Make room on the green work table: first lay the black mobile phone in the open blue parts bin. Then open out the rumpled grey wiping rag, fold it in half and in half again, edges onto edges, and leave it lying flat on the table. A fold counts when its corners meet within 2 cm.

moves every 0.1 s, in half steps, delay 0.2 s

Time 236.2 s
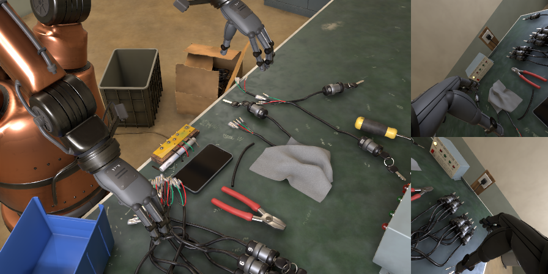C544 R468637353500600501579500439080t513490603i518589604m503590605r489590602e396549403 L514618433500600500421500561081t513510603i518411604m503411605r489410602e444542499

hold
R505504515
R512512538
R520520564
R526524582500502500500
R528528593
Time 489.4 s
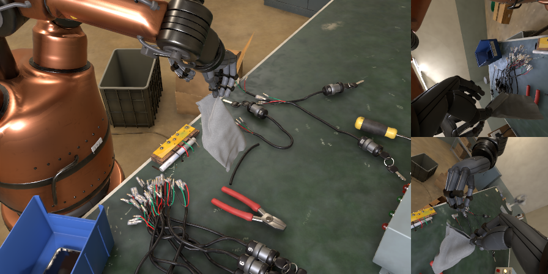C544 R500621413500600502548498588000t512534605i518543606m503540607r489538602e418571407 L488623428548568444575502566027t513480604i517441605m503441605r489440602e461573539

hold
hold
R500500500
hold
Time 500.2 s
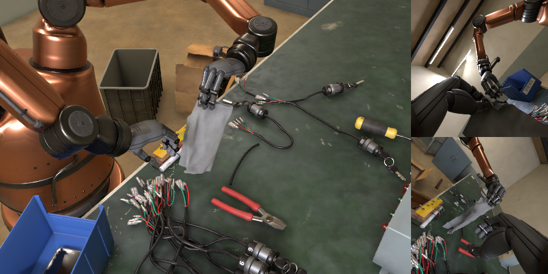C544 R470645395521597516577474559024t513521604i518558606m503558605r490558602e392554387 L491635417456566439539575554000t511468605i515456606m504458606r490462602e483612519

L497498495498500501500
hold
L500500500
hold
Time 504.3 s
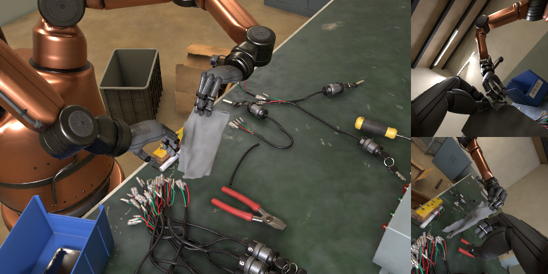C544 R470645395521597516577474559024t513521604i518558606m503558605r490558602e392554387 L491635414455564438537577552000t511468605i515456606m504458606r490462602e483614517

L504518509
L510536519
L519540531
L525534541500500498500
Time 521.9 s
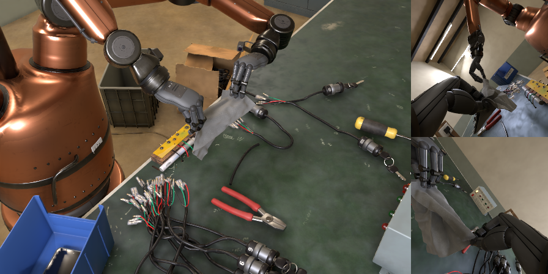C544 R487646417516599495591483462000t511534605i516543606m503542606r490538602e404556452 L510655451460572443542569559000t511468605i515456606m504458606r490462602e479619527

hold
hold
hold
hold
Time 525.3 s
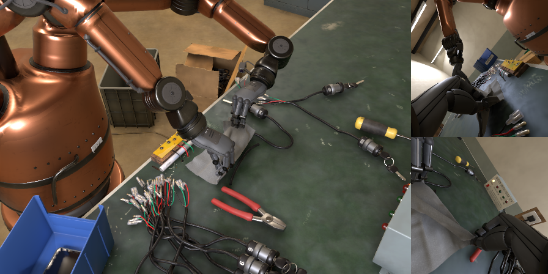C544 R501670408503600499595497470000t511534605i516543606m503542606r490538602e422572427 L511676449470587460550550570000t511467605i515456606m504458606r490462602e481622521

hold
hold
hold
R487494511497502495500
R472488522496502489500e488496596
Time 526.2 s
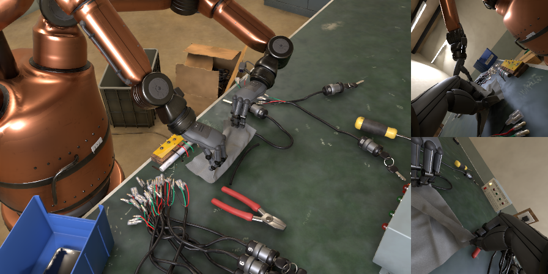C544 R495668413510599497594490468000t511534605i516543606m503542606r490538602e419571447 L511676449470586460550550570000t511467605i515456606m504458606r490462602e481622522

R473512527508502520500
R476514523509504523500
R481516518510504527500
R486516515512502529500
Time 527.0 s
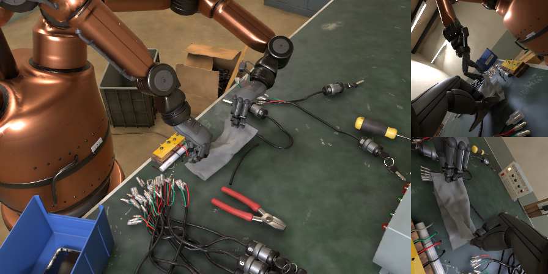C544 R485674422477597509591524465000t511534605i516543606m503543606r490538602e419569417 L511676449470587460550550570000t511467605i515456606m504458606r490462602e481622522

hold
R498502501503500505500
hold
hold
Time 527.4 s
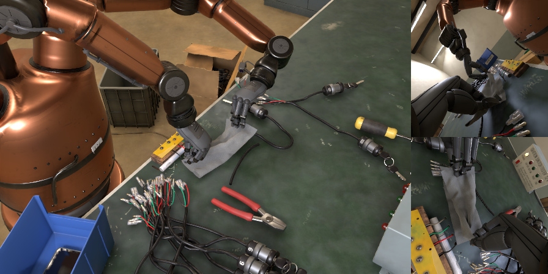C544 R483676424465593514586537466000t511534605i516543606m503543606r490538602e421573412 L511676449470587460550550570000t511467605i515456606m504458606r490462602e481622522

R500508502499508498500
R497516505499518498500e507500532
R496520507497520495500
R497520505496520493500
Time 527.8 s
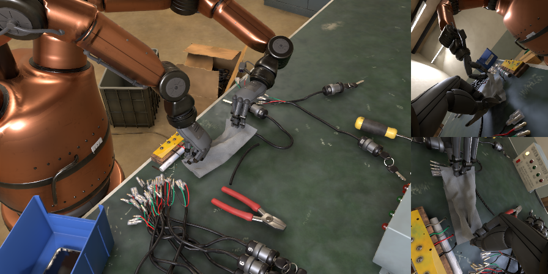C544 R483677424466593515585537462000t511534605i516543606m503543606r490538602e422573415 L511676449470587460550550570000t511467605i515456606m504458606r490462602e481622521

R497518503491518486500
R497516503485514478500
R495514505481510475500
R495510503481508475500
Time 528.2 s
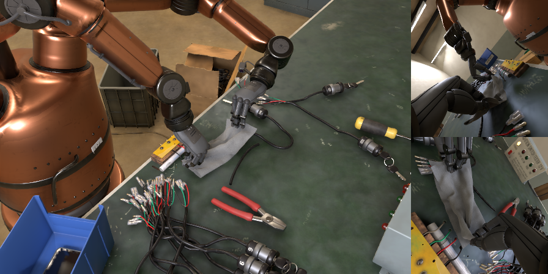C544 R483682425476596515581528449000t511534605i516543606m503543606r490538602e422573429 L511676449470587460550550570000t511467605i515456606m504458606r490462602e481622521

R498506500483506476500
R500502498485504478500
R500500500491504486500
R500500500
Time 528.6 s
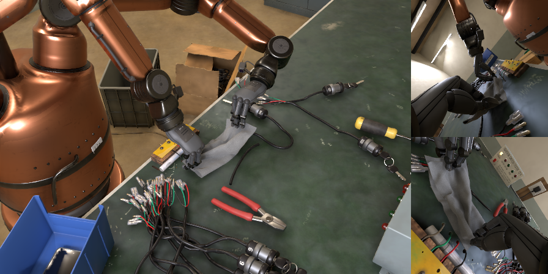C544 R482684425494600504582507442000t511534605i516543606m503542606r490538602e419578457 L511676449470586460550550570000t511467605i515456606m504458606r490462602e481622521

hold
hold
hold
R500502500
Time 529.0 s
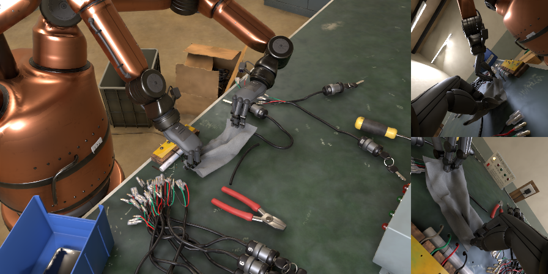C544 R483684425499600501581502441000t511534605i516543606m503542606r490538602e418580461 L511676449470587460550550570000t511467605i515456606m504458606r490462602e481622521

R500504500
hold
hold
R500504498498498500500
R499502494498496500500
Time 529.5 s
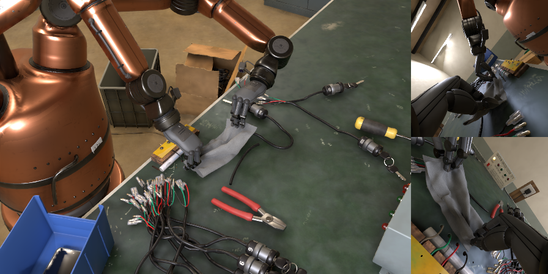C544 R483684425499600501581502441000t511534605i516543606m503542606r490538602e418580461 L511676449470587460551550570000t511467605i515456606m504458606r490462602e481622522

R500502490500496500500
R501502488500496500500
R501502488499494498500
R501502488499494498500
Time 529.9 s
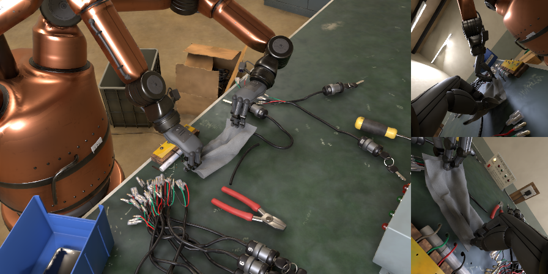C544 R483684424499600500583501444000t511534605i516543606m503542606r490538602e419581461 L511676449470587460550550570000t511467605i515456606m504458606r490462602e481622522

R501502488500496500500
R501502486500496500500
R500502490500496500500
R499502496
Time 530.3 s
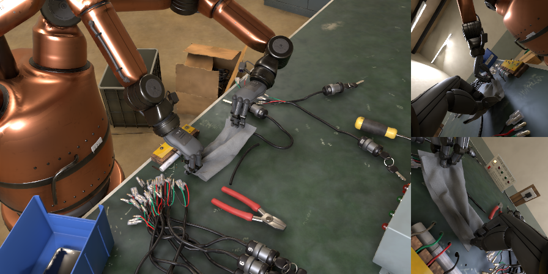C544 R484684421500600500585500447000t511534605i516543606m503542606r490538602e419582461 L511676449470587460550550570000t511467605i515456606m504458606r490462602e481622521

R499502498500498500500
hold
hold
hold
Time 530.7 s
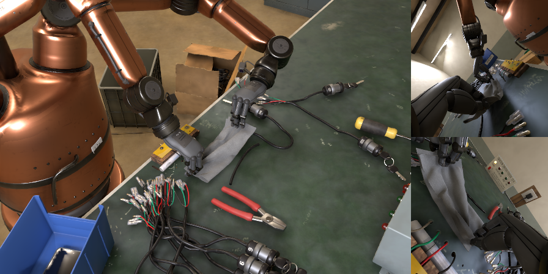C544 R484684420500600500585500448000t511534605i516543606m503542606r490538602e419582461 L511676449470587460550550570000t511467605i515456606m504458606r490462602e481622521

Rt503516494i501491497m500496498r500503500
Rt502503498i502502499m500505499r499509500
Rt501490499i501511500m500511500r499516500
Rt501487499i500514500m500515500r499518501
Rt501484500i500515499m500513500r501511500
Rt500491500i500512499m501509500r501506500
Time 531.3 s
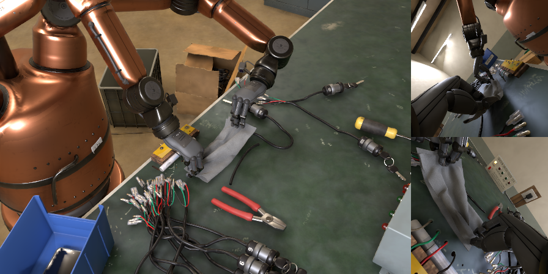C544 R483684420500600500585500448004t512532604i518548605m503549605r489549602e419582461 L511676449470587460550550570000t511467605i515456606m504458606r490462602e481622521

Rt500497501i500508499m501506500r501502499
Rt500501500i500504500
R500500500t500501500i500498501m500502500
R500502500i500496501
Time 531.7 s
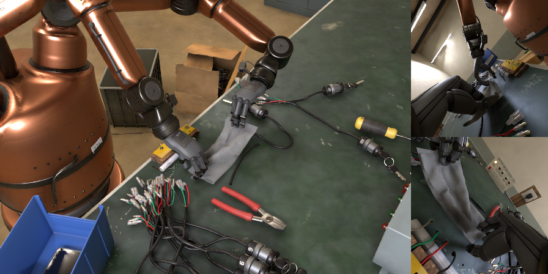C544 R483684420500600500585500448028t513520605i518562604m504560605r490558602e419582461 L511676449470587460550550570000t511467605i515456606m504458606r490462602e481622522

Rm500499500
R500504500i500496500
hold
Rm499499501
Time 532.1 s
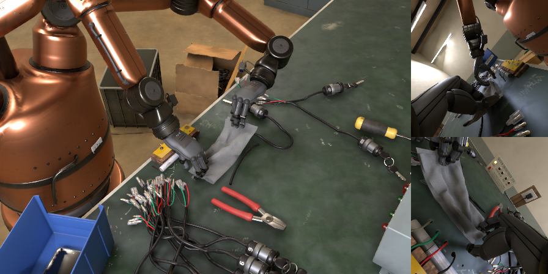C544 R484684420500600500585499448025t513521604i518558605m504559605r490558602e419583461 L511676449470587460551550570000t511467605i515456606m504458606r490462602e481622521

Ri500498500m499499501
Rm499499501
Rm500499500
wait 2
R498486501
R498468501i500501500
R498448500498496500500
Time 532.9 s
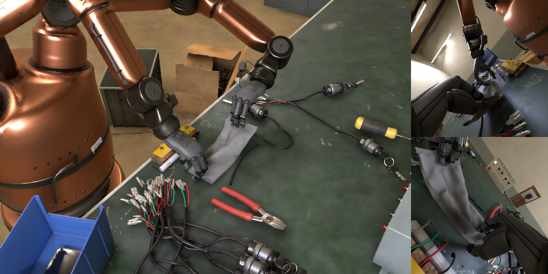C544 R484683420500600500585500448023t513521604i518556605m503557605r490558602e419582461 L511676449470586460550550570000t511467605i515456606m504458606r490462602e481622521

R495436497499492498500
R492438498497486495500
R490448498497480493500
R490462500497480493500
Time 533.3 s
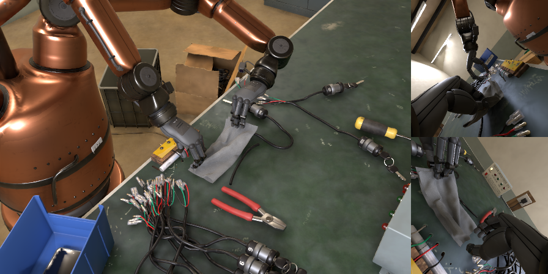C544 R483671420502600498588497453024t513521604i518557605m503558605r490558602e414572459 L511676449470587460550550570000t511467605i515456606m504458606r490462602e481622521

R492472498499486496500e486486509
R496484499499494498500e494490499
hold
hold
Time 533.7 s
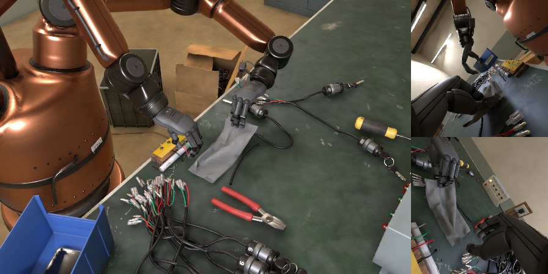C544 R481665420506600497593493463024t513521604i518557605m503558605r490558602e411569462 L511676449470586460550550570000t511467605i515456606m504458606r490462602e481622521

hold
R498502500
R492508498501500504500
R484520500504502511500
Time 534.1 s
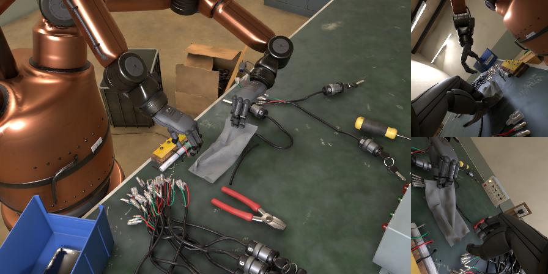C544 R481665420506600497593493463024t513521604i518557605m503558605r490558602e411569462 L511676449470587460550550570000t511467605i515456606m504458606r490462602e481622521

R473532500507506516500e510492467
R465538500508506520500e511490460
R460540505507506522500e513486445
R464536506508506520500e511482433
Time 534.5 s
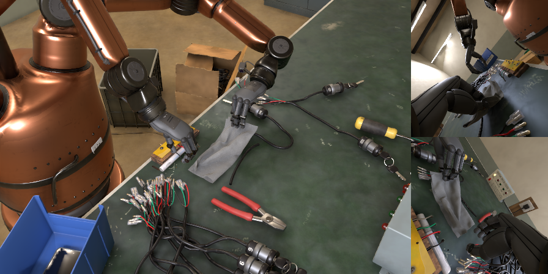C544 R476672420495600501592505460024t513521604i518557605m503558605r490558602e413568456 L511676449470586460550550570000t511467605i515456606m504458606r490462602e481622522

R470526505504504517500e509480424
R480514506501500513500e506480421
R493500503499498504500e502482420
R507490497497496495500e497484423
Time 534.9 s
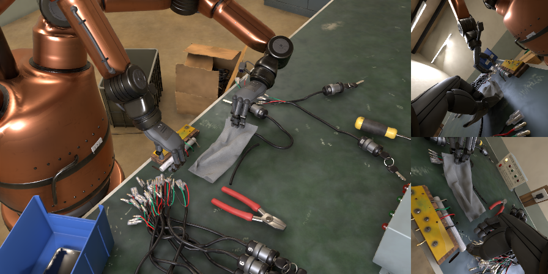C544 R469678421482598504589518458024t513521604i518557605m503558605r490558602e415564441 L511676449470587460550550570000t511467605i515456606m504458606r490462602e481622522

R522478495494496488500e494486429
R530468495493494484500e492488439
R536462494495494478500e488488444
R538460496495496476500e489492452
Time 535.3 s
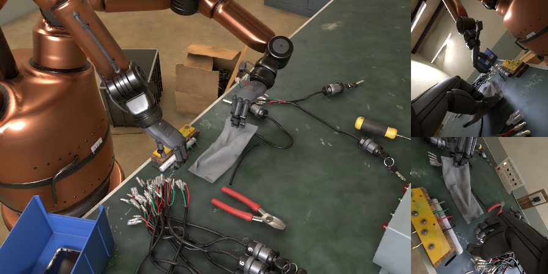C544 R473674420489599500591510460024t513521604i518557605m503558605r490558602e414561426 L511676449470587460550550570000t511467605i515456606m504458606r490462602e481622522

R535462498497496479500e490494463
R527468498498496483500e492494473
R516480500500498490500e496498483
R506492499
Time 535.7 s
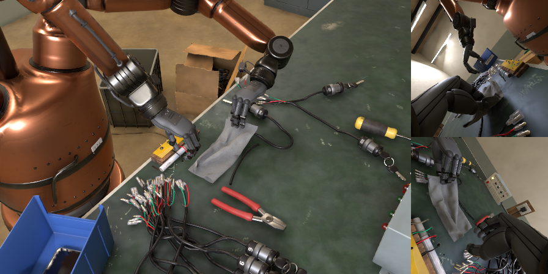C544 R481666420504600497593495463024t513521604i518557605m503558605r490558602e412559418 L511676449470587460550550570000t511467605i515456606m504458606r490462602e481622522

R502498500500500498500
hold
hold
R493514504494498488500t500503500i500496500m500497500r500497500
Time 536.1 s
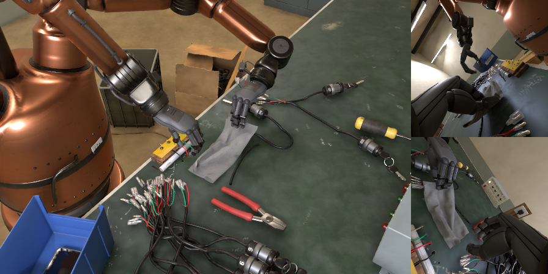C544 R482665420507600498593493463024t513521604i518557605m503558605r490558602e412559417 L511676449470587460550550570000t511467605i515456606m504458606r490462602e481622521

R488526509489496475500t500505500i500495500m500495500r500495500
R486532515489494467500
R488532518490492465500m500499500
R490530518487492466500t501508498i500495499m500498499
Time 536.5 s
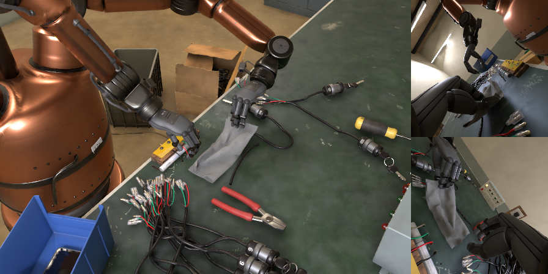C544 R480669421521597492591477466016t513525604i518553605m503554605r490554602e415564412 L511676449470587460550550570000t511467605i515456606m504458606r490462602e481622521

R491530514489494469500t500502500i500498500m500499500
R496534509493496478500t500499500i500501500m500499500
R503538503497498487500t499497501
R513532497497500493500
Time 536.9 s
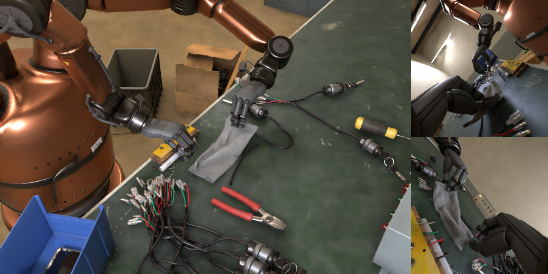C544 R479676424542590487585456473011t513528604i518551605m503552605r490553602e422576413 L511676449470587460550550570000t511467605i515456606m504458606r490462602e481622522

R519524490
R522514487
R520508486
R517502490
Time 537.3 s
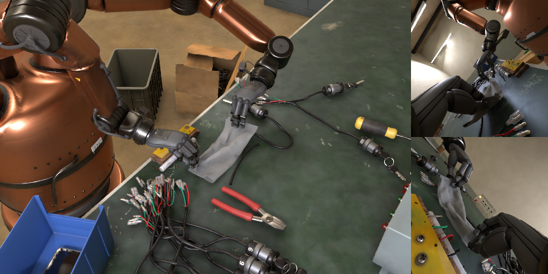C544 R483682422545588486584453473014t512526604i518553605m503552605r490553602e425582413 L511676449470587460550550570000t511467605i515456606m504458606r490462602e481622522

R512502493
hold
hold
hold
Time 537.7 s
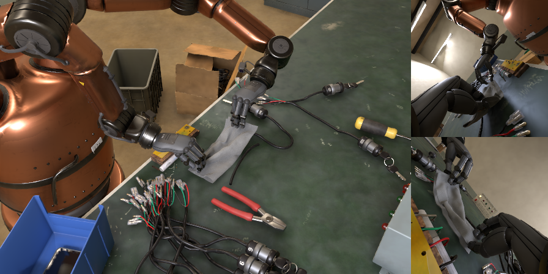C544 R486682420545588486584453473014t512526604i518553605m503552605r490553602e426583412 L511676449470587460550550570000t511467605i515456606m504458606r490462602e481622522

hold
R498488500
R496476501
R494466501
R494464501
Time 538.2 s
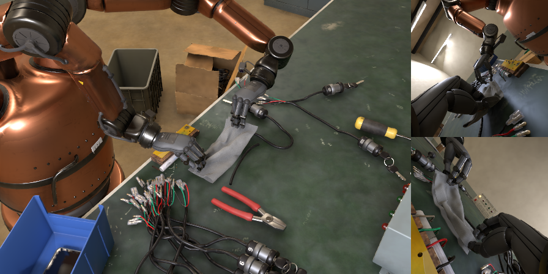C544 R486680420545588486584453473014t512526604i518553605m503552605r490553602e425581412 L511676449470587460550550570000t511467605i515456606m504458606r490462602e481622521

R494466501
R496472501
R498482501
hold
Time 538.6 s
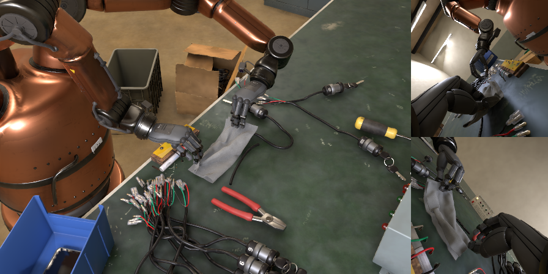C544 R484673421545588486584453473014t512526604i518553605m503552605r490553602e422575412 L511676449470586460550550570000t511467605i515456606m504458606r490462602e481622521

hold
hold
R499492494508500500500 L499484498498498500500
R498482489517500498500 L497468497498498501500
R497474485526500496500 L497456497498496501500
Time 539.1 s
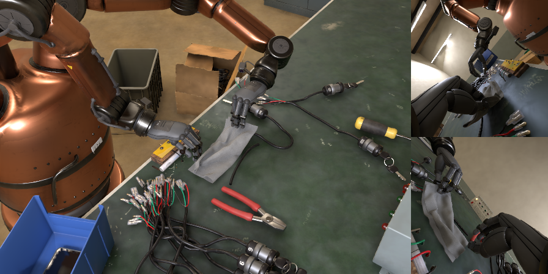C544 R484672421545588486584453473014t512526604i518553605m503552605r490553602e421573411 L511676449470586459550550570000t511467605i515456606m504458606r490462602e481621522

R496472483530502495500 L497448497495496503500
R496470481532502495500 L497442497495496503500
R498470481532500495500 L497438497495496503500
R498470481534500496500 L495436495495496503500
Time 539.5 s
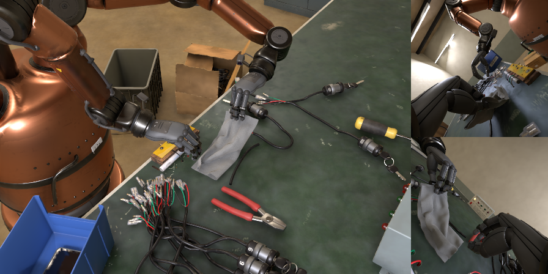C544 R484667418547588503583457464014t512526604i518553605m503552605r490553602e415569400 L510666448470585456548553570000t511467605i515456606m504458606r490462602e480615526

R498472481534500496500 L495438495496496501500
R501476486534500496500 L495444495498488501500
R503476488534500496500 L493448494498478501500
R504478491532500493500 L493448494500474500500
